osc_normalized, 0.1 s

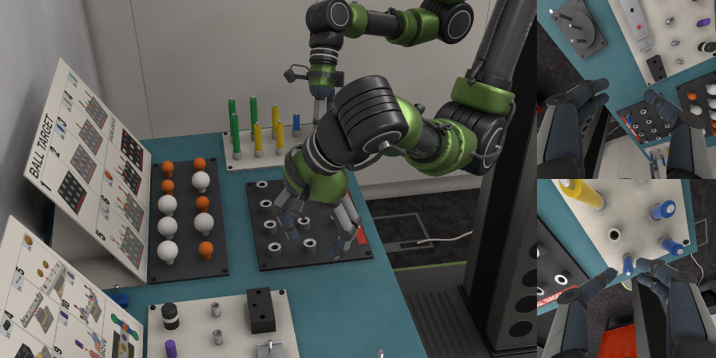R 379 -37 66, 0 0 -100, -35 -94 0, 27, tips 0 -23 146, 12 21 146, -12 22 146. L 489 501 207, 0 0 -100, 84 -54 0, 48, tips 0 33 146, 12 -32 147, -12 -32 147. Base. Camera 616 1215 843, -7 -81 -59, -99 12 -4

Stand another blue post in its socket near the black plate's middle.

[0.001, -0.001, -0.005, 0.000, 0.000, 0.000, 0.57, 0.000, 0.000, 0.000, 0.000, 0.000, 0.000, 0.000, 0.000, 0.000, 0.000, 0.002, -0.001, 0.000, 0.000, 0.000, 0.23, 0.000, 0.000, 0.000, 0.000, 0.000, 0.000, 0.000, 0.000, 0.000, 0.000, 0.000, 0.000]
